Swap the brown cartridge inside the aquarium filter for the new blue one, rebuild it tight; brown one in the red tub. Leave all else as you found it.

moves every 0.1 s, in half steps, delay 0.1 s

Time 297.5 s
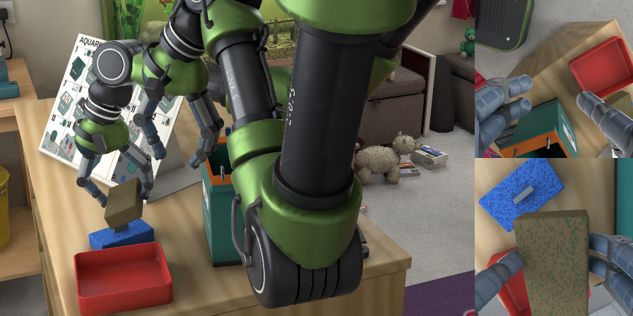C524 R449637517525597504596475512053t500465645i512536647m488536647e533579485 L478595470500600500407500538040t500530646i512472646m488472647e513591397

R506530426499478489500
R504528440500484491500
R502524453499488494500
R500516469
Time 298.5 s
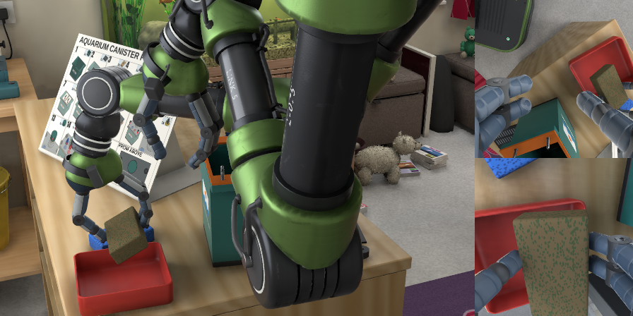C524 R449642504530595506592469524053t500465645i512536647m488536647e532579480 L478595470500600500407500538040t500530646i512472646m488472647e513591397

R503498501
R503498501502500499500
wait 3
R506510484
R510524471
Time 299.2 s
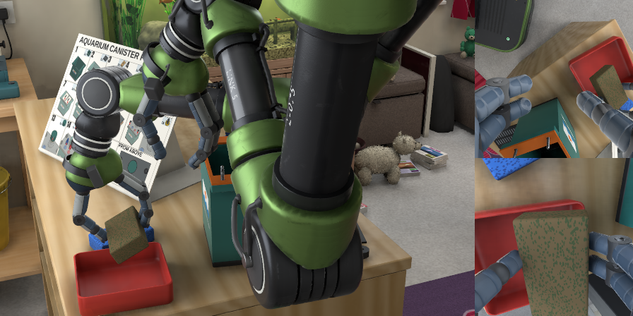C524 R449643504530595507592469523053t500465645i512536647m488536647e532579480 L478595470500600500407500538040t500530646i512472646m488472647e513591397

R512542465498500501500
R509552473
R506556484
R502554495
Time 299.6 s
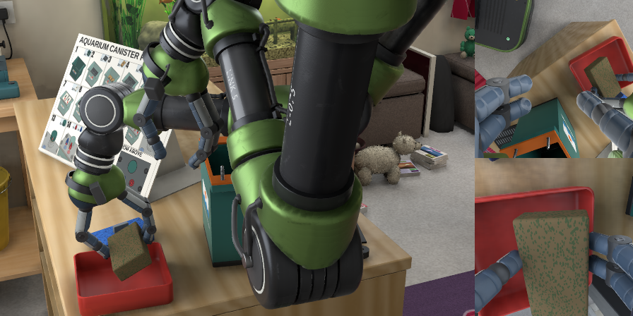C524 R451650500531595506592469524053t500465645i512536647m488536647e533580479 L478595470500600500407500538040t500530646i512472646m488472647e513591397

R499548498
R500538500
hold
hold
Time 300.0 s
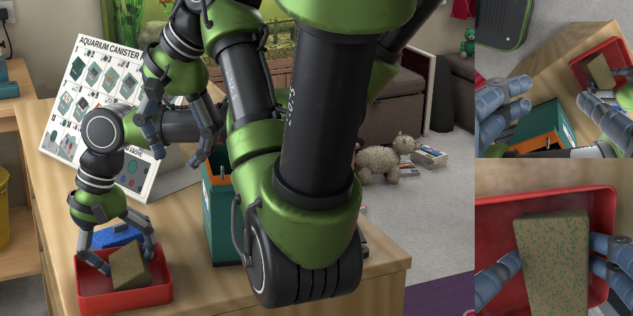C524 R451657500531595506592469524053t500465645i512536647m488536647e532579479 L478595470500600500407500538040t500530646i512472646m488472647e513591397

R502502499501500502500
hold
hold
hold
Rt500511498i500490498m500490498
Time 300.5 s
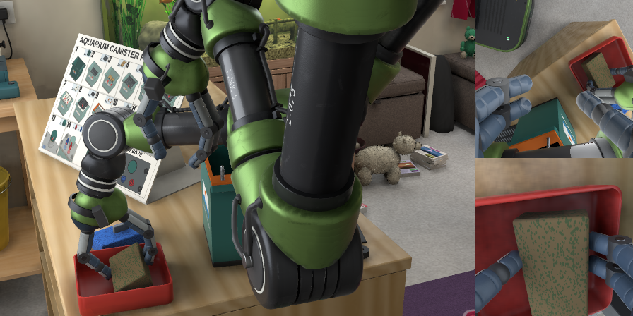C524 R451658500530595507592469524053t500465645i512536647m488536647e532579479 L478595470500600500407500538040t500530646i512472646m488472647e513591397

Rt500500501i500499500m500499500
R502500499t500498500i500502500m500502500
Rt500498500i500503500m500503500
Rt500497499i500504500m500504500
Rt500493500i500506500m500506500
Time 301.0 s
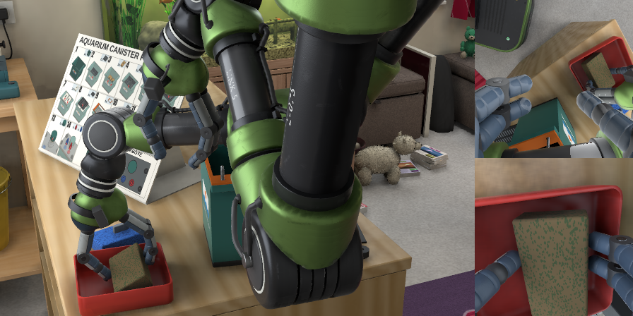C524 R451658500530595507592469524058t500462645i512538647m488538647e532579479 L478595470500600500407500538040t500530646i512472646m488472647e513591397

hold
Ri500503500m500503500
hold
hold
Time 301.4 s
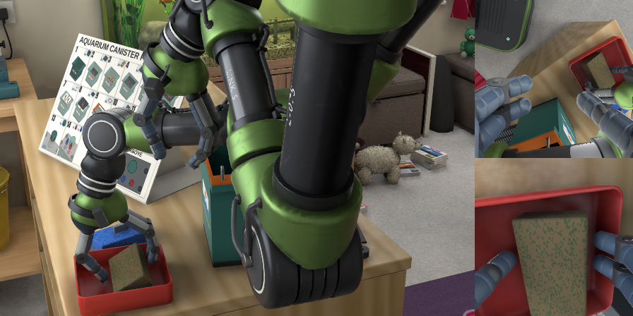C524 R451658500530595507592469524070t500456645i512543647m488543647e532579479 L478595470500600500407500538040t500530646i512472646m488472647e513591397

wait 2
R499486498
R496464495
R488434494
R481406493
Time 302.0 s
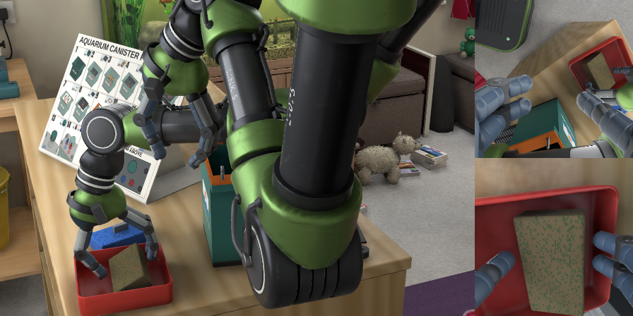C524 R450654500530595507592470524070t500456645i512543647m488543647e532579479 L478595470500600500407500538040t500530646i512472646m488472647e513591397

R478402500496486502500
R476420509492462506500
R479448521487434511500
R483468528485414514500
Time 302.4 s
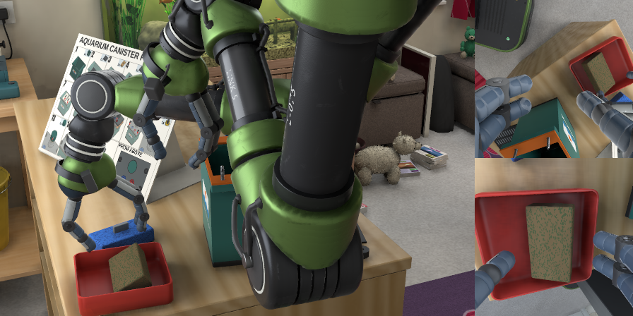C524 R446641501526596508588473539070t500456645i512543647m488543647e530578480 L478595470500600500407500538040t500530646i512472646m488472647e513591397

R485478534484400517500
R486484536485394516500
R486486536487392515500
R488488535490390511500
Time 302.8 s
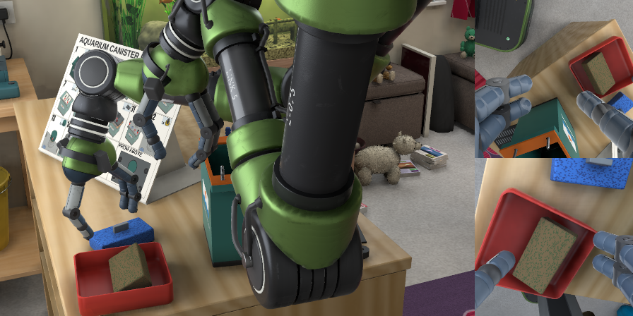C524 R443638506512599511555484582070t500456645i512543647m488543647e528575485 L478595470500600500407500538040t500530646i512472646m488472647e513591397

R490490534494390510500
R491492533497390508500
R493494532501390506500
R495494531504390505500
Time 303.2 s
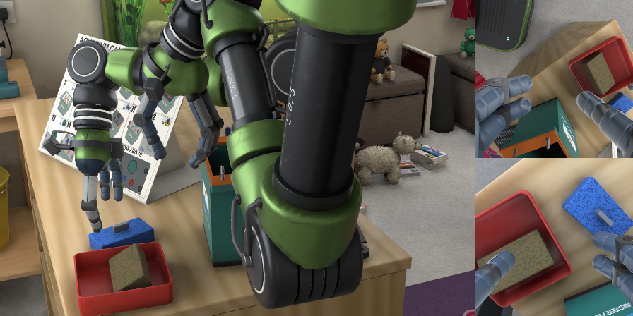C524 R441637512500599513499487599070t500456645i512543647m488543647e521568490 L478595470500600500407500538040t500530646i512472646m488472647e513591397

R496494529505390502500
R498496528507390501500
R500496527510390497500
R500498527512390497500
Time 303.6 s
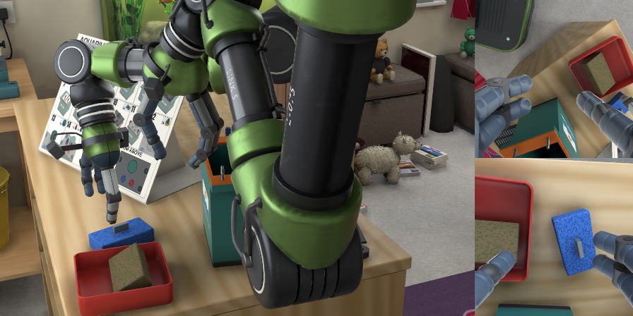C524 R440637517490599514443483581070t500456645i512543647m488543647e515561492 L478595470500600500407500538040t500530646i512472646m488472647e513591397

R501498526513390494500
R504498527514390493500
R506498526514390493500
R507498523515390490500
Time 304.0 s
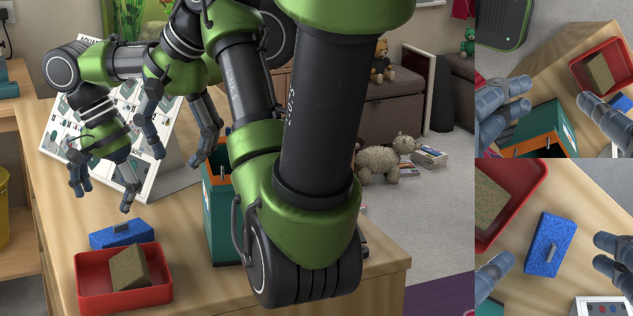C524 R440637522485598513407481533070t500456645i512543647m488543647e511558491 L478595470500600500407500538040t500530646i512472646m488472647e513591397

R509500522515390490500
R509500522516390488500
R510502522516390488500
R510504522515392486500
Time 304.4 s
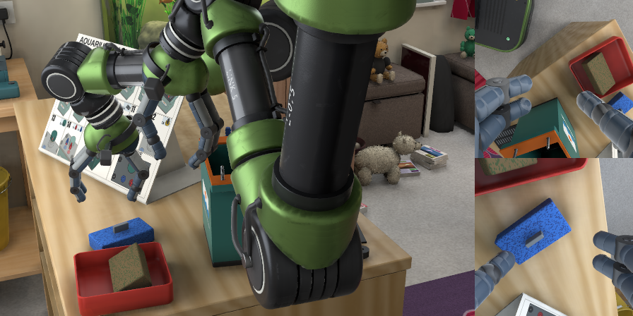C524 R441637526482598511405486473070t500456645i512543647m488543647e514562488 L478595470500600500407500538040t500530646i512472646m488472647e513591397

R512504521515392486500
R514504520515392484500
R515504517513390485500
R515504517512390483500
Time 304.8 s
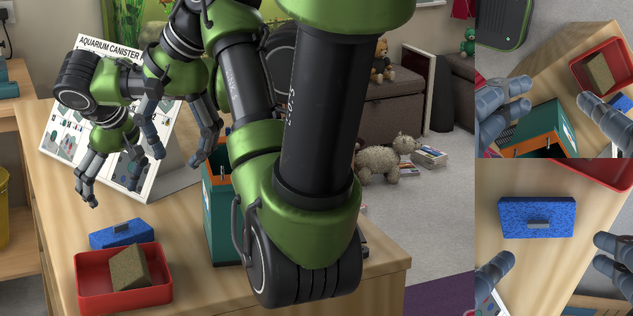C524 R442638529485599508436496423070t500456645i512543647m488543647e521570485 L478595470500600500407500538040t500530646i512472646m488472647e513591397

R515506517510392484500
R515508517507392483500
R514508515506394484500
R516508515504398485500
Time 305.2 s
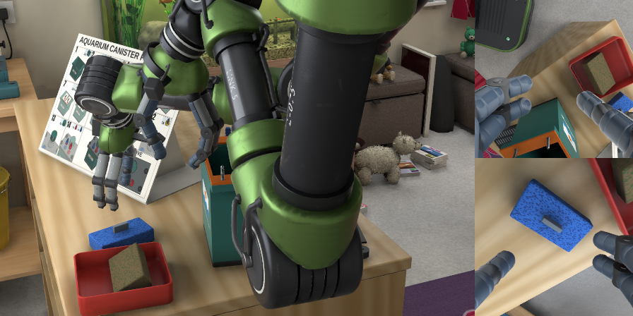C524 R444639532491599504491503400070t500456645i512543647m488543647e530577484 L478595470500600500407500538040t500530646i512472646m488472647e513591397

R516508515500406487500
R515510513498416487500
R512512512497428490500
R511514510497438490500
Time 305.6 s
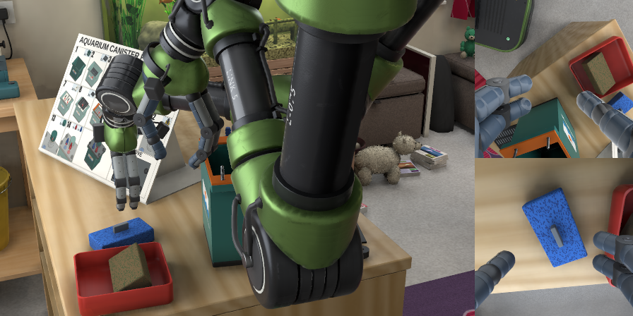C524 R447641534497600500539501408070t500456645i512543647m488543647e535580485 L478595470500600500407500538040t500530646i512472646m488472647e513591397

R509520505497454493500
R505526502498470496500
R504528498
R503518496500494500500
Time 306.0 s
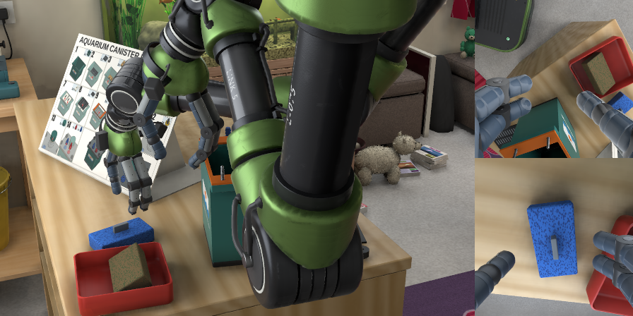C524 R448645535501600499557499418070t500456645i512543647m488543647e536580486 L478595470500600500407500538040t500530646i512472646m488472647e513591397

hold
hold
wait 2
Rt500509501i500492500m500492500
R502500499t500513501i500488500m500488500
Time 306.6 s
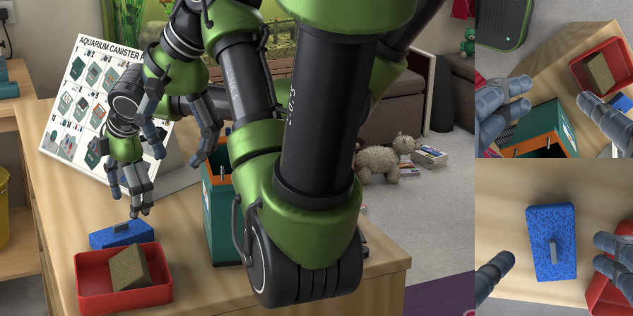C524 R448646535501600499558499419070t500456645i512543647m488543647e536580486 L478595470500600500407500538040t500530646i512472646m488472647e513591397

Rt500512500i500488500m500488500
Rt500512500i500488500m500488500
Rt500513500i500488500m500488500
Rt500512500i500488500m500488500
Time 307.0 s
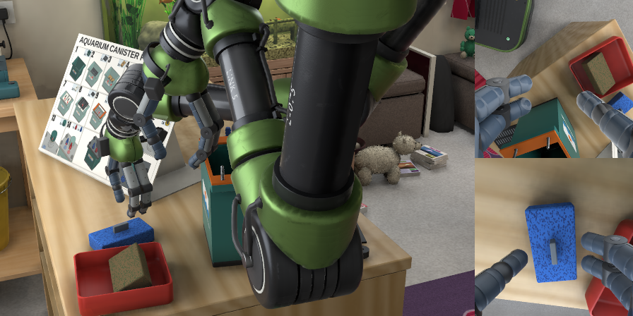C524 R448647535501600499558499418045t500469646i512531647m488531647e536580486 L478595470500600500407500538040t500530646i512472646m488472647e513591397

Rt500504499i500497499m500497499
Rt500510497i500491498m500491498
Rt500503499i500498499m500498499
Rt500510497i500492498m500492498
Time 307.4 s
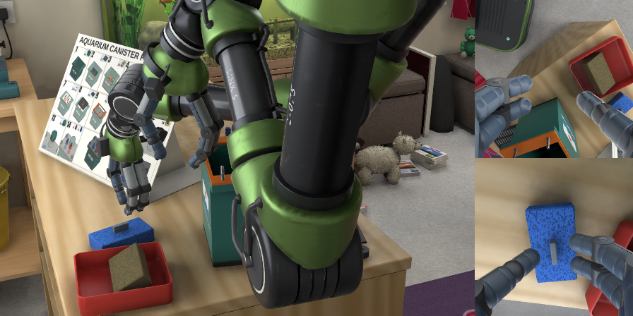C524 R448647535501600499558499418021t500482644i512520646m488520646e536580486 L478595470500600500407500538040t500530646i512472646m488472647e513591397

Rt500498501i500499501m500499501
Rt500503499i500497499m500497499
R496506495t500495502i500502501m500502501
R487520491i500501501
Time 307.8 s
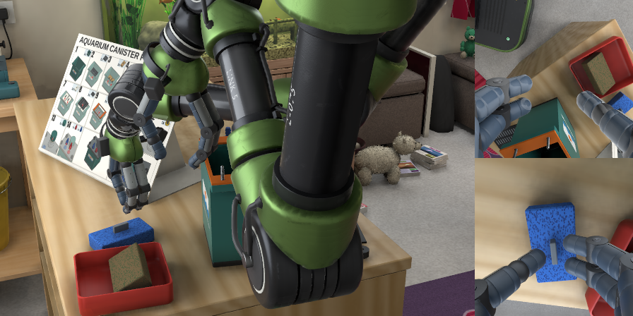C524 R448647535501600499558499418015t500484644i512516645m488516645e536580486 L478595470500600500407500538040t500530646i512472646m488472647e513591397

R480534485m500502501
R479542484m500501501
R485544487500502500500
R492536493
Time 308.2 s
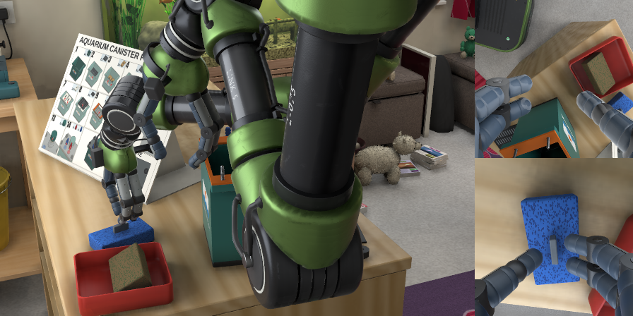C524 R444653533501600499558498418020t500481645i512518647m488518646e532578487 L478595470500600500407500538040t500530646i512472646m488472647e513591397

R497528495
hold
hold
hold
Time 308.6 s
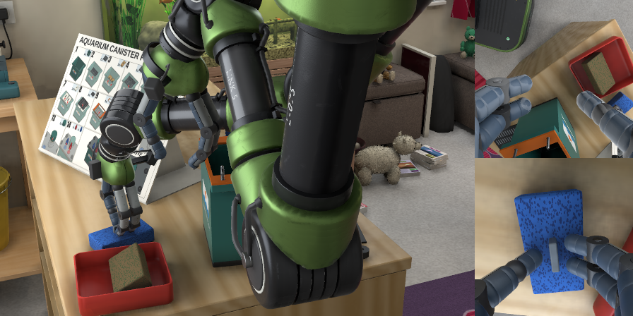C524 R444657533501600499557498418020t500481645i512518647m488518647e530577487 L478595470500600500407500538040t500530646i512472646m488472647e513591397

hold
Rt500503500i500496500m500496500
Rt500504500i500495500m500495500
Rt500504500i500495500m500495500
Rt500504500i500495500m500495500
Rt500504500i500495500m500495500
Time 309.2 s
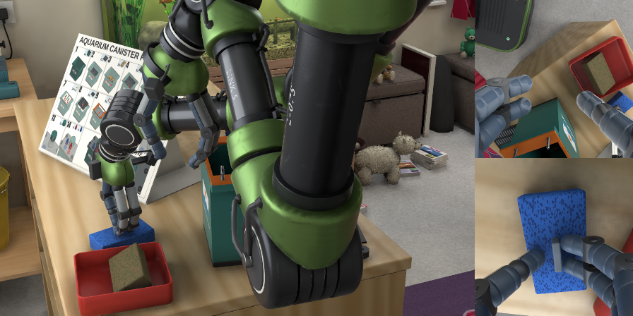C524 R444657532501600499557499418012t500484645i512514647m488514647e531577487 L478595470500600500407500538040t500530646i512472646m488472647e513591397

Rt500504501i500499500m500494500
Rt500504501m500494500
Rt500505500m500499500
Rt500506500
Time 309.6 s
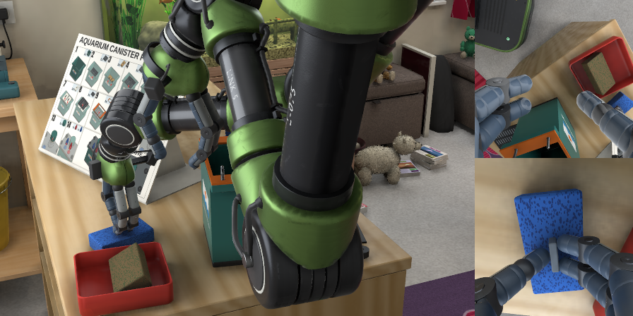C524 R444656532501600499557499418006t500488646i512512647m488510648e531577487 L478595470500600500407500538040t500530646i512472646m488472647e513591397

R502494499t500505497i500495498m500494497
R503484501t500512494i500489496m500486494
R502470499t500519488i500482492m500478490
R502458499t500521488i500482492m500479490
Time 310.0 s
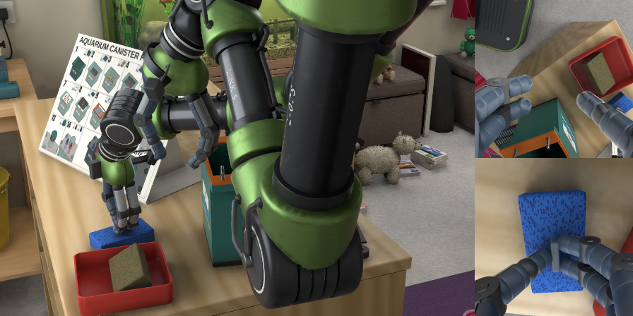C524 R444655533501600499557498418002t500491645i512511646m488510647e531577487 L478595470500600500407500538040t500530646i512472646m488472647e513591397

R504452498
R503452496
R501466497
R501480497
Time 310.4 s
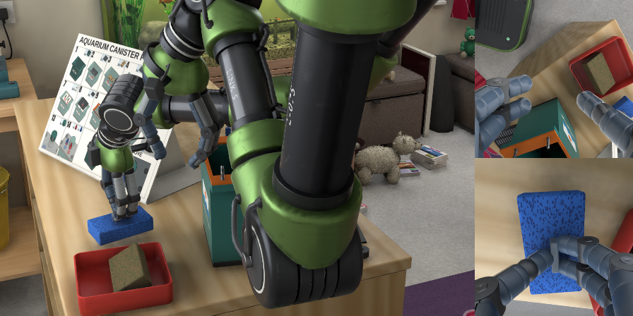C524 R444648533501600499557499418001t500492645i512510646m488509647e533578486 L478595470500600500407500538040t500530646i512472646m488472647e513591397

hold
hold
hold
R510484515500502500500
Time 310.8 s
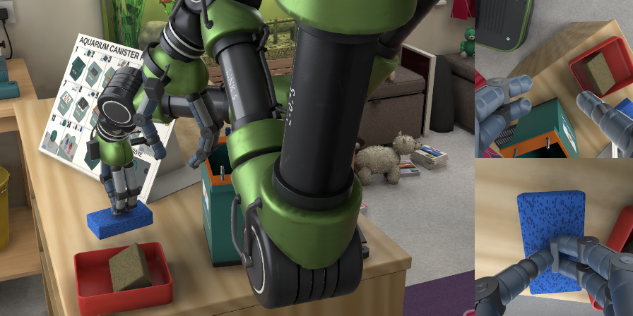C524 R444647532501600499557498418001t500492645i512510646m488509647e533578486 L478595470500600500407500538040t500530646i512472646m488472647e513591397

R519470535500504500500
R532452562502506499500
R543442579502508499500
R555436591502510499500
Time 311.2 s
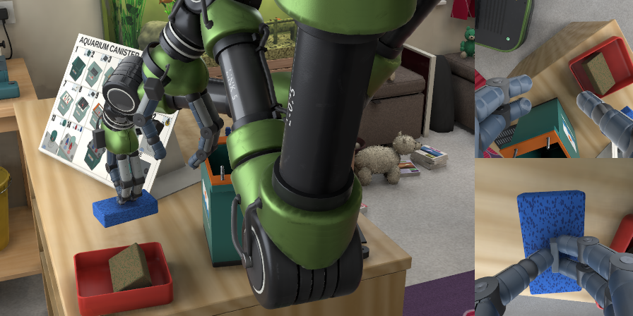C524 R448641540501600499555499417001t500492645i512510646m488509647e535579488 L478595470500600500407500538040t500530646i512472646m488472647e513591397

R567434597502512499500
R580440597501514497500
R591446596501514497500
R601456591501514497500
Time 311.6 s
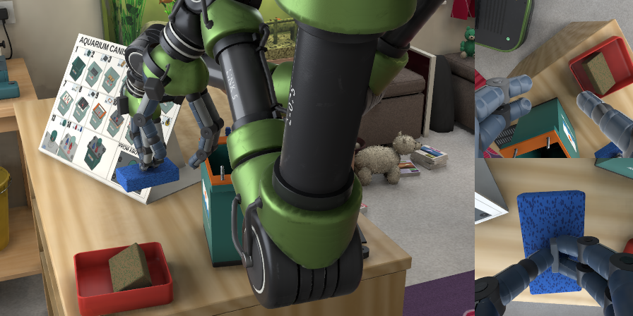C524 R459632556502600500549499413001t500492645i512510646m488509647e539580493 L478595470500600500407500538040t500530646i512472646m488472647e513591397

R609462588504514498500
R617470581504516498500
R623476576504516498500
R627482570504518498500
